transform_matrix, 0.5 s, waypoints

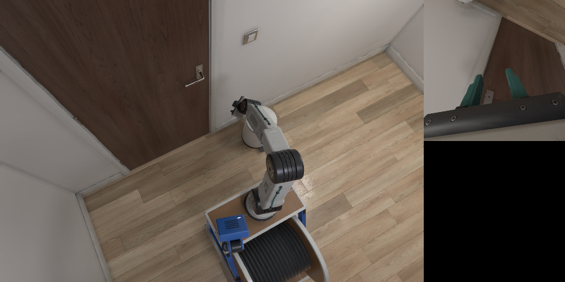R 745 -144 1024, 52 1 -86, -50 81 -29, 44. Camera 162 314 2413, 31 -17 -93, -46 -89 1
matrix: -0.693 -0.503 0.516 0.745 -0.583 0.813 0.010 -0.144 -0.424 -0.294 -0.856 1.024; gripper: 0.044

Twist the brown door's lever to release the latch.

matrix: -0.373 -0.703 0.605 0.853 -0.920 0.366 -0.141 -0.057 -0.122 -0.609 -0.783 1.070
